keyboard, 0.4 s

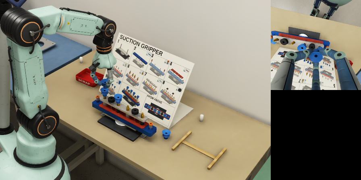R -106 916 1345, 0 100 -1, -54 1 84, 22, tips 0 -18 146, 16 10 145, -17 10 146. Base. Camera 1966, 1 58 82, 100 -2 0

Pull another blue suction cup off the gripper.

> a72 f35 w40 e7 x15 thumb 0 1 0 index -1 -1 -1 middle 1 -1 -1
